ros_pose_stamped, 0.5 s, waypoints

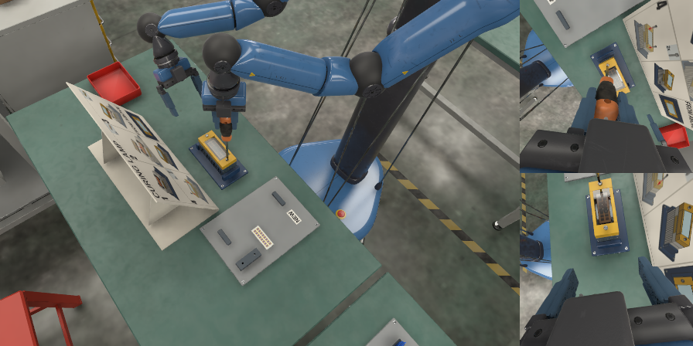R 512 -294 952, 0 57 -82, 100 0 -1, 92. L 522 -99 1077, -1 0 -100, 77 -64 -1, 31. Base. Camera 844 347 1824, -35 -34 -88, -76 65 5
right_pose: {position: {x: 0.5123, y: -0.2941, z: 0.9524}, orientation: {x: -0.676, y: -0.673, z: -0.211, w: 0.215}}
right_gripper: {position: 0.0916}
left_pose: {position: {x: 0.5224, y: -0.0986, z: 1.0773}, orientation: {x: -0.907, y: -0.422, z: 0.004, w: 0.002}}
left_gripper: {position: 0.0309}
base: {forward: 0.0000, left: 0.0000, turn_left: 0.000}

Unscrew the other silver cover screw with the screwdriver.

right_pose: {position: {x: 0.5122, y: -0.2941, z: 0.9524}, orientation: {x: -0.676, y: -0.673, z: -0.212, w: 0.214}}
left_pose: {position: {x: 0.5221, y: -0.0981, z: 1.0776}, orientation: {x: -1.000, y: 0.014, z: 0.003, w: 0.003}}
left_gripper: {position: 0.0005}
base: {forward: 0.0001, left: -0.0001, turn_left: 0.000}
